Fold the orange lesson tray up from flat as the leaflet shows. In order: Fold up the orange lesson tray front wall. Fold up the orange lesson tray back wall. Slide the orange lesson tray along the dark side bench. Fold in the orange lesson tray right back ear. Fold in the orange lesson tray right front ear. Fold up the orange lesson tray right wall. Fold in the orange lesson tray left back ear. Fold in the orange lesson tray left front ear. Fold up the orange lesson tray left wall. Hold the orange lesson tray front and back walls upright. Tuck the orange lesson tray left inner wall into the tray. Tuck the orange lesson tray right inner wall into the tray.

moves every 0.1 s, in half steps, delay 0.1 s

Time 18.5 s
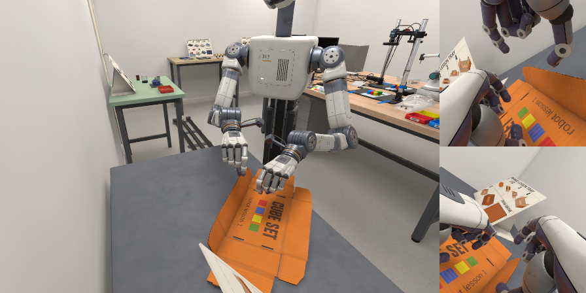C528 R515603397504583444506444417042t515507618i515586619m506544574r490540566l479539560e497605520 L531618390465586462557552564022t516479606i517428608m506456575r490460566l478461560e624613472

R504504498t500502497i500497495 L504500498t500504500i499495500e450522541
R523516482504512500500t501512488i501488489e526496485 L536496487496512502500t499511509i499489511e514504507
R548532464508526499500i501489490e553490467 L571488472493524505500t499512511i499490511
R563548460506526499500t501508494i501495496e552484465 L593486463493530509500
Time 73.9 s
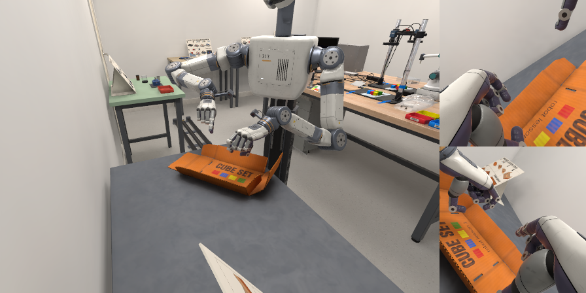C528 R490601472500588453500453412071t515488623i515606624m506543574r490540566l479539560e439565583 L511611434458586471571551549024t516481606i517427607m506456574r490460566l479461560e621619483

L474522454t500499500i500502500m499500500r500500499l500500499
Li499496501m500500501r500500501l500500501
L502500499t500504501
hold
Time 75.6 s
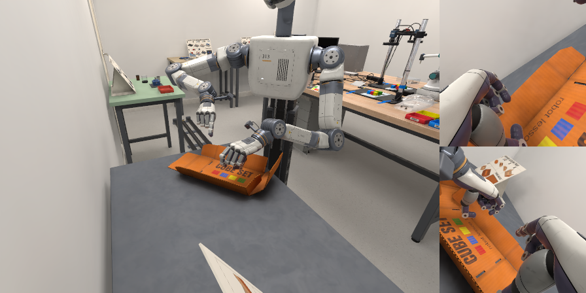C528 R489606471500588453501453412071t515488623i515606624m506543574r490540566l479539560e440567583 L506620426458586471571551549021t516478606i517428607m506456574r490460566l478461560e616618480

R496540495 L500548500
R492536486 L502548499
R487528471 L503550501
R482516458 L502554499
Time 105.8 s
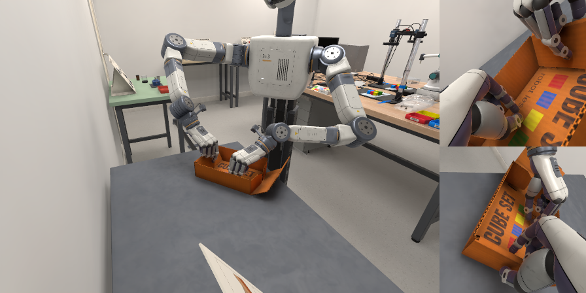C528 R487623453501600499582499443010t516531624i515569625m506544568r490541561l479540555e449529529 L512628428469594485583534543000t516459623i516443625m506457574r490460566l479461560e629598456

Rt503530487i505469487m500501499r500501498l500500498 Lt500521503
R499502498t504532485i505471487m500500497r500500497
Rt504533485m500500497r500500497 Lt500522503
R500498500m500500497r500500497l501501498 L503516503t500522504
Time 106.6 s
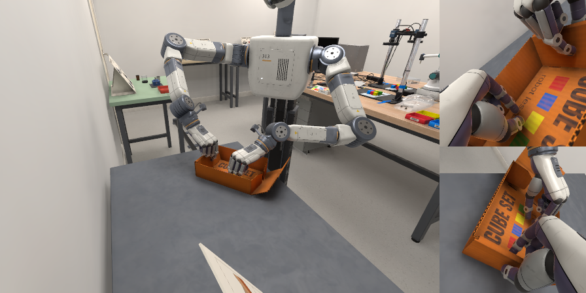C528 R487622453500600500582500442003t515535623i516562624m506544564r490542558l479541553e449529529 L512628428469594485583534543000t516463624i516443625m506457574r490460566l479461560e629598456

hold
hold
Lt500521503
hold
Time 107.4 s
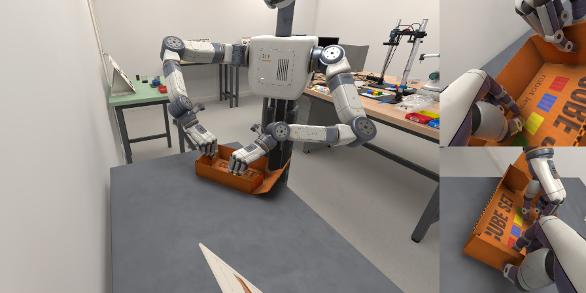C528 R487622454506600497582493443000t516537623i516559623m507545563r490542556l478542551e447532532 L512627428469594485583534543000t515464624i516443625m506457574r490460566l479461560e629598455

R498496496489502485500
R499494498489502485500 Lt500521503
R499496498489500485500t503532484i502476488
R499496498492500486500i502475487
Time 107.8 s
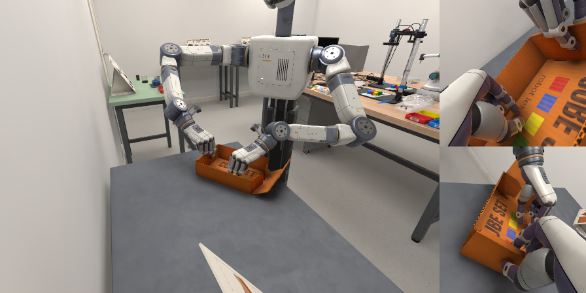C528 R487622453516598489580481443000t518538622i519557624m506546562r490543556l478542551e443539538 L512627428469594485583534543000t515464624i516443625m506457574r490460566l479461560e629598455

R498496496493500490500
Lt501520503
Lt501519503
hold
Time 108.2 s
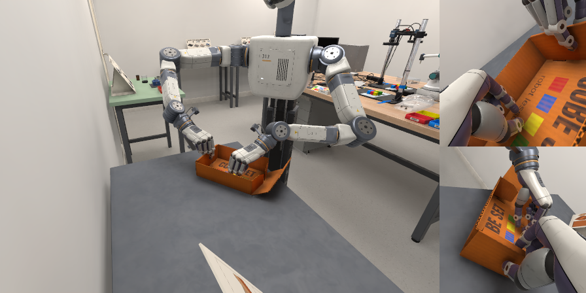C528 R487622453521597485579474444000t517539622i516557624m507546562r490543556l478542551e442544541 L512627428469594485583534543000t514464624i516443625m506457574r490460566l479461560e629598455

Lt502519503
hold
R502498495501500502500 Lt502518503
R504508494508500509500
R504516494515500520500 Lt503518503
R506522493516500522500t505531484i505476488
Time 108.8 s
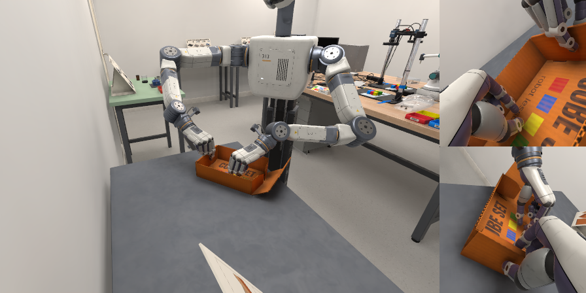C528 R487623453517598489580480443000t517539622i516557624m507546562r490543556l478542551e442542540 L512627428470594485584534543000t514464625i516443625m506457574r490460566l479461560e629598455

R504532494515500520500
R503540497511500515500t503529486i506474487 Lt503517502
R501550497508500509500
R501556497509500507500t503530485i506474486 Lt504517502
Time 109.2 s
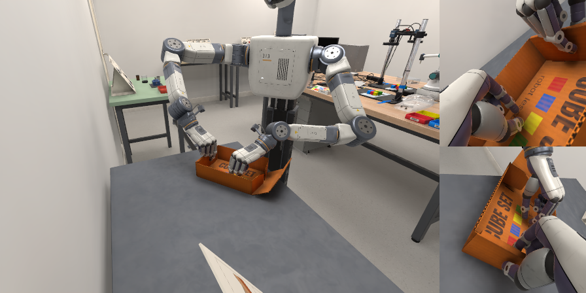C528 R487623453504600495581494442000t517539623i516556623m507546560r490543556l478542551e446534532 L512628428469594484583534543000t514464624i516443625m506457574r490460566l479461560e629598456

R499562498 Lt504516503
R500564500
Lt503514503
R496560502
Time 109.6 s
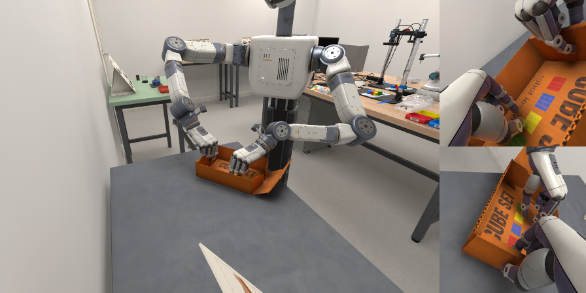C528 R488624453502600496581497442000t516536623i517554622m507545559r490543556l478542551e448533530 L512627429469594484583535543000t515465624i516443625m506457574r490460566l479461560e629598456

Lt503514503
Lt503513503
hold
R496554502t502526489i503482492m500500502
R497530499t500509497i501494498m500500501 Lt503513502
R498506496t500499500i499501500
R499502494t500497500i499503500 Lt502512502
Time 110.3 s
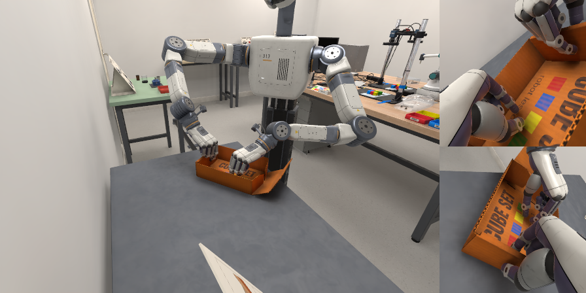C528 R488624453501600497581497442000t516536623i518555622m507546559r490543556l478542551e448532530 L512627429469594484583534543000t516465625i516443625m506457574r490460566l479461560e629598456

R498498496t500496500i499505500 Lt501510502
R498468496t499487500i499515502m500499504r500498504l500498504e496486510 Lt500509502
R501436493500502500500t498486500i498513502m500499508r500499504l500499503e494472518 Lt500508502
R505436487497508497500t499491500i499509502m500499507r500498507l501498506
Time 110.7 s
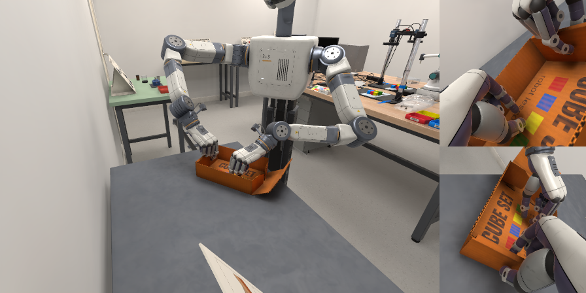C528 R488620452502600499581498442009t516529624i516562623m507545560r490542557l478541552e448530531 L512627428470594485584534543002t517466625i516443625m506457574r490460566l479461560e629598455

R511456485493512494500t500498500m500499509r500500504l501499504 L501516497t500507502
R516480476490518491500i500502501m500499507r500500503l500499504 L502480495t500507502
R521494472486524488500t500501501m499500506r500500502l500500502 L504438494499500498500t499507502
R523502473484528487500r500500502l500500502 L511414500t499499500
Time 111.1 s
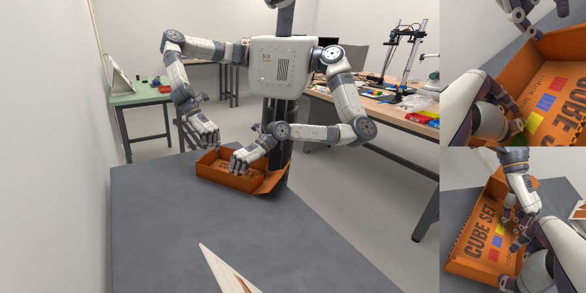C528 R491610448506600492574491434022t515521624i515572625m507543572r490541563l478539558e447525534 L513624428471594485584533543006t516471626i516443625m506457574r490460566l479461560e629596453

R525502476483528490500 L524424516t499493498
R524504475483528490500r500499501 L542448532497500503500t499493498
R525506472482528488500r500499501 L555470548496498506500t499495498
R524508475484528487500 L567488561497498508500
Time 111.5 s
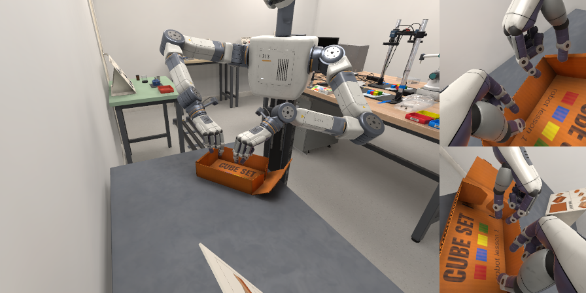C528 R495610442510597480560478423022t515521625i515572625m506543574r490541565l478539560e447525533 L518611431470594484584534543001t515466625i516443625m506457574r490460566l479461560e634593452

R525506476483528490500 L571492565496498510500t500499500e582506535
R525502476483528490500 L576494567495498509500
R523502477482528488500 L579496562495498509500
R521504478482528488500e503530486 L581506553496500510500
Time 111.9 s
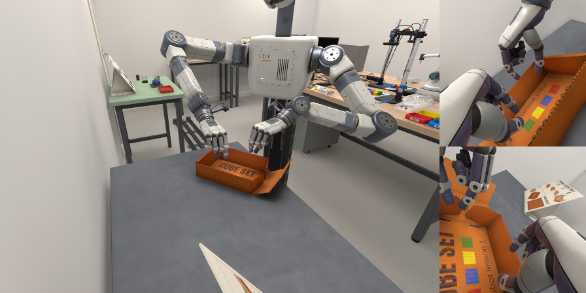C528 R501611436513593466540463416022t515521625i515572625m506543574r490540566l478539560e449526529 L533608444464591480580541543000t515464624i516443625m506457574r490460566l479461560e651594459

R519504479485526489500e500540489 L583516543496500510500
R512502486491516493500 L587526531496500510500
L587534520495502509500
L580542503495502509500
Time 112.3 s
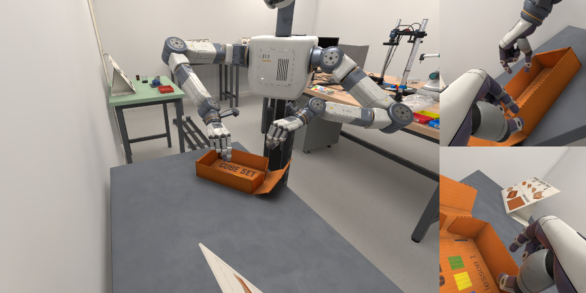C528 R504611432513588454522452415022t515521625i515572625m506543574r490540566l478539560e450533527 L550610453457587476576549542000t515464625i516443625m506457574r490460566l479461560e673589472

R500502500 L570544490496502506500
L544532490
L516514496
hold
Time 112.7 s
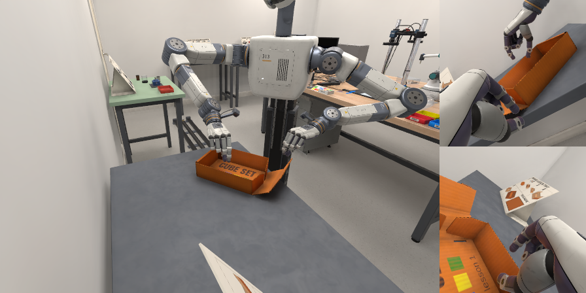C528 R505611432513588453522452415022t515521625i515572625m506543574r490540566l478539560e450533527 L564618453453584475575554539000t515464625i516443625m506457574r490460566l479461560e687578482

hold
hold
hold
R501500502
R502498504 L499500503
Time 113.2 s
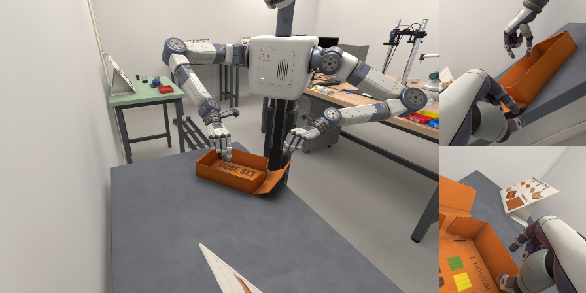C528 R504611432513588454522452415022t515521625i515572625m506543574r490540566l478539560e450533527 L565618453453584475575554539000t515464625i516443625m506457574r490460566l479461560e687578482

R501498502
hold
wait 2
Rt499497500i499505501
Rt499487501i499516501
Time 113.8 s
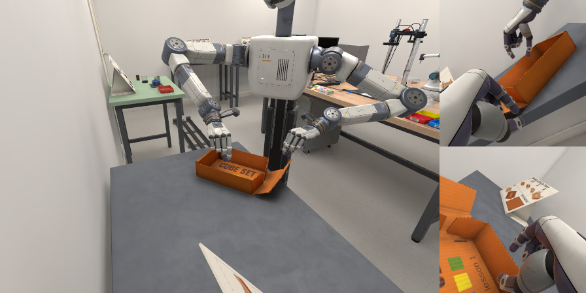C528 R505611432513588454522452415022t515521625i515573625m506543574r490540566l478539560e450533527 L564618453453584475575554539000t515464625i516443625m506457574r490460566l479461560e687578482

Rt500475500i500522500
Rt501473498i501526497
Rt501480497i501518497
hold
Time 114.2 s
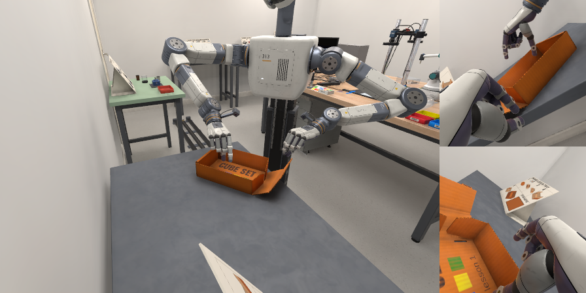C528 R505611432513588454522452415062t515495624i515600625m506543574r490540566l478539560e450533527 L564618453453584475575554539000t515464625i516443625m506457574r490460566l479461560e687578482

hold
hold
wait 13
R502518499500502500500t500515501i500484501e496522502 L530510468501502502500t500511500i499489500
R502534499t500517499i500482499e494542502 L559518438499502503500t500513500i499487500
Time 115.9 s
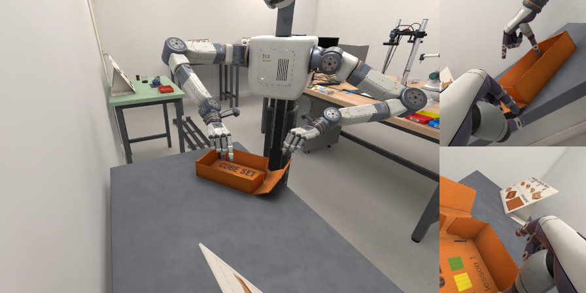C528 R505611432513588454522452415071t515488623i515606624m506543574r490540566l478539560e450533527 L564618453453584475575554539000t515464625i516443625m506457574r490460566l479461560e687578482

R500544500t500515495i500485495 L567516422497502503500
R500542500500502500500t500512488i501487483 L557508419498500505500
R500544500t500511485i501489485 L529506416498498505500
R500544500t501512488i501490490 L499506416498498505500
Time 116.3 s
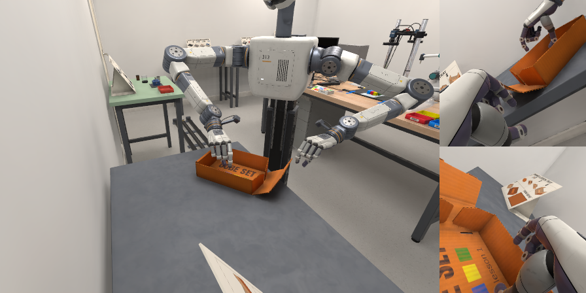C528 R505619432512588454521452415039t516508618i516583618m506543574r490540566l478539560e449542527 L577621438450583474574556538017t515476625i515430625m506457574r490460566l479461560e693570485

R499544498t499504497i499499499 L472504418498498505500
R497544499t500500499i500497500e507536495 L458502427497500503500
R500546500498502501500t500502499i500497499 L447496447497502503500
R501550502t501511496i502489496m501500498r500500498l501500498 L437488470497504503500
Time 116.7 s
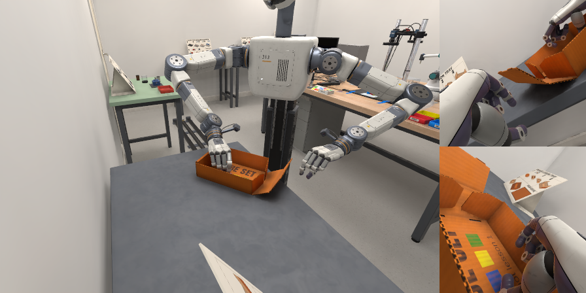C528 R505628432512588454521452415027t516517609i516575609m506543574r490540566l478539560e450550526 L573622421447581473571559538018t515477625i515430625m506457574r490460566l479461560e686574476

R502554504t502520494i503484493m501500497r500500497l501500497 L434486489499506503500
R498554496t504519494i503485494m500500497r500500497 L432488494500512500500
R501548487497498497500t503495501i499508503m500500502r500500502l500500502 L432488498500520500500
Rt502486505m500500502r500500502l500500502 L436482508500530500500
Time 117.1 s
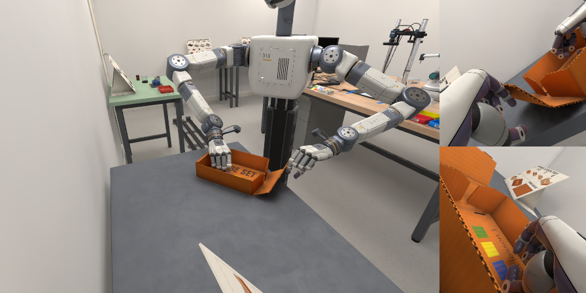C528 R504630433510589455521454414003t515533602i519559602m507543571r490540563l479539557e451550525 L559618419444579475572561532018t515477625i515430625m506457574r490460566l479461560e677575465

Rt502479507m500500502r500500502 L445480515502534499500
Rt502479506i499504501m500500501r500500501 L450480515502534495500
Rt502479504 L450484510503534492500
Rt503479503 L455488506502534490500
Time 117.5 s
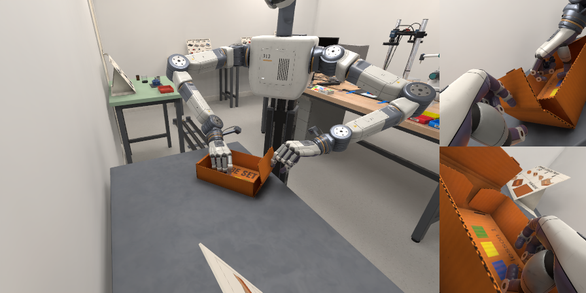C528 R505629431509589455521454414013t516530605i517572607m506543574r490540565l479539559e451550524 L548614423441580488578560515018t515477625i515430625m506457574r490460566l479461560e669565453

Rt503478502 L461492506500532485500
Rt503477502 L466496506500530480500i500499501
Rt503477501 L468498503500530478500i500498501
L468500503499530477500
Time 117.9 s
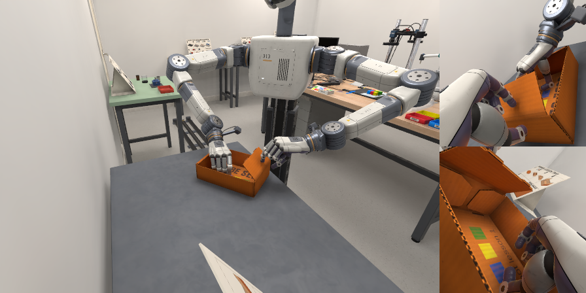C528 R505629430509589455521454414016t517526607i517572607m506543574r490540566l479539559e452550524 L540611426448585502585552496018t515477625i515431625m506457574r490460566l479461560e657552443

Rt503480499 L470506502498528475500e434452474
Rt504481499 L475516502495526474500i500498500e434462478
Rt504483499 L480524500494524475500e434466482
Rt504485499 L485530495494522476500
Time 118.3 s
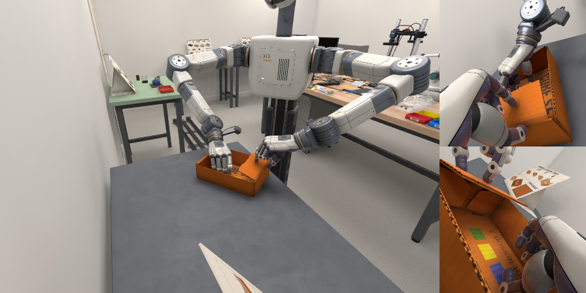C528 R505629430509589455521454414017t517525608i517572607m506543574r490540566l479539559e452549524 L536612427464593509590537477018t515477625i515430626m506457574r490460566l479461560e643542437

Rt504486498 L491536495496516480500
Rt503485499 L493538494495510483500
Rt503484500 L496532495
L498518494498502496500
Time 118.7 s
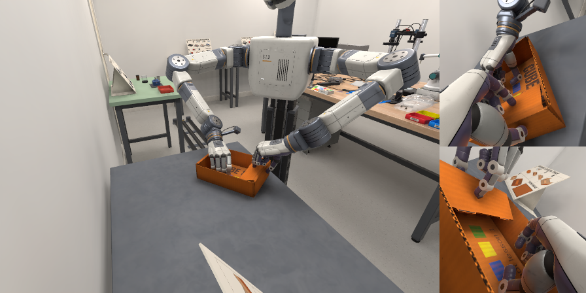C528 R504629430509589455521454414014t518529605i517572607m506543574r490540566l479539559e451550524 L535618427479597509591523464020t515477625i515428626m506457574r490460566l479461560e632538435

Li499501500
L496506495
Rt503483501 Lt500495500i500501500
L495506493500500496500t500494500
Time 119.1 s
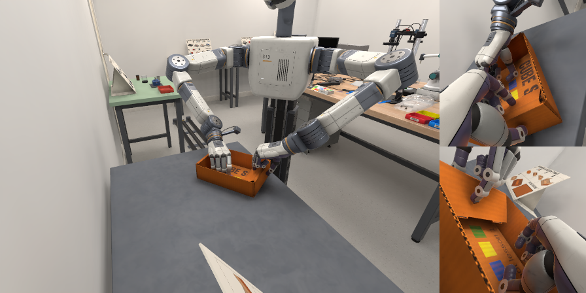C528 R504629431509589455521454414014t518529605i517572607m506543574r490540566l479539559e451550524 L536620427481598508590521463019t515477625i515428626m506457574r490460566l479461560e631538435

L496508491499500492500t500498500
L495508489496500491500t501494498i501510498r500500499l500500499
L495510489496502491500m500500498r500500498l500500498
L496508486497502493500t500493498
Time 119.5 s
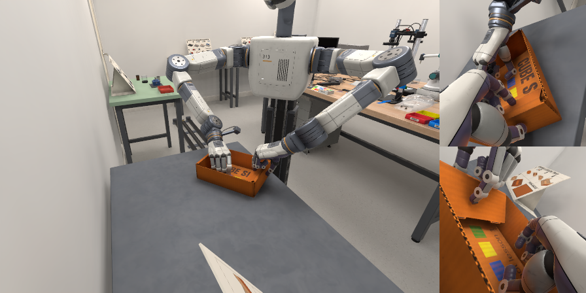C528 R504629430510589455521454414014t518529605i517572607m506543574r490540566l479539559e451550524 L536620426485599506591516462015t515474625i515429625m506457574r490460566l479461560e629536435

L498508486497500493500m500500498r500500498l500500498
L498508486496500491500
L496508486496502491500t499497500m500500499
L496508486i500507499
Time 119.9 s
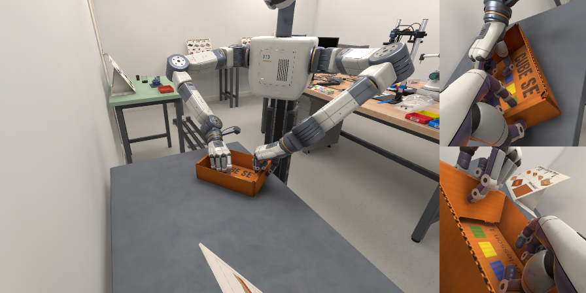C528 R504629430510589455521454414014t518529605i517572607m506543574r490540566l479539559e451550524 L536621425492600504591509461010t516469623i516432625m506457572r490460563l478461557e624533435

L497506488498500496500
hold
hold
hold
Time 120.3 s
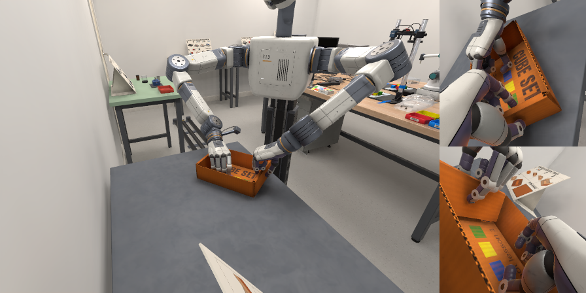C528 R504629430510589455521454414014t518529605i517572607m506543574r490540566l479539559e451550524 L536621424494600503591507460008t516468624i516433625m506457571r490460563l478461557e623532435

hold
Lt500498499i501506498m500500499r500499499
Ll501500499
Lt500496499i501509498
Lt500495499i500510498
Lt500494499i500511498m500499499r500500499
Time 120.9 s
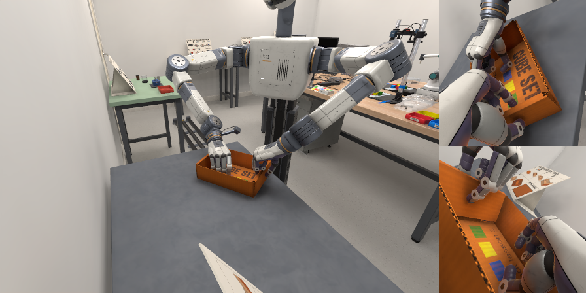C528 R504629430510589455521454414014t518529605i517572607m506543574r490540566l479539559e451550524 L536622424494600503591506460007t516468623i516434625m506457570r490459562l479461556e623532435

Lt500493498i501511497l500499499
L497504493t501491498i502512497
L498506494501498497500t501490497i502513496m500500499e502502499
L496506495t501490497i502513496r500500499e502504499
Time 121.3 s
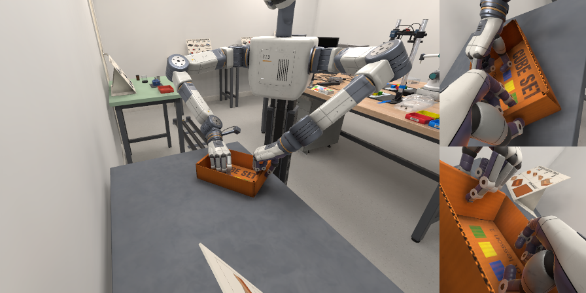C528 R504629430510589455521454414014t518529605i517572607m506543574r490540566l479539559e451550524 L536622424494600502591506460004t516466623i516437625m506456569r490459561l479460555e623532435

L496506495499500498500t501488496i502515495l500500499e502506499
L496506495498500496500t501487496m500500499e500502500
Lt501486495i502516494
L496506495502500504500t501485495i502518494r500499499
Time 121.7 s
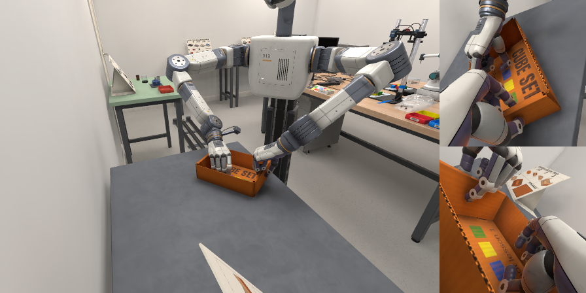C528 R504629430510589455521454414014t518529605i517572607m506543574r490540566l479539559e451550524 L536622424496600502592504460003t516465623i516438625m506456568r490459560l478460555e623533435

L498504494504500509500t502483494i503518493m500500499
L499504494507500510500
L499502494507500510500t502481493i503520492r499500499l500500499
L499502494505500511500t502480493i503522492m500500499
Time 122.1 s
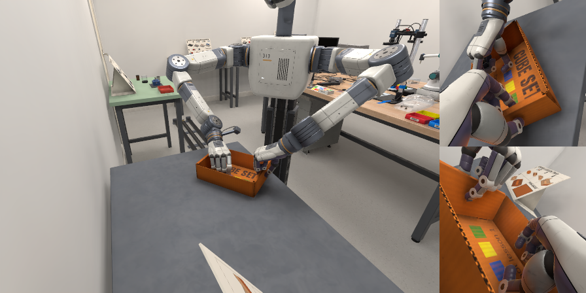C528 R504629430510589455521454414014t518528605i517572607m506543574r490540566l479539559e451550524 L536622424492600504591509460002t516465623i516438624m507456567r490458560l478460554e626536434

L499500494505500511500t502479492i504523491l500499499
L498500494507500512500t503478492i505524490r500500499
L498500494507500512500t503477490i505527488m500499499r500499499
L498498494505500511500t503475490l501500499
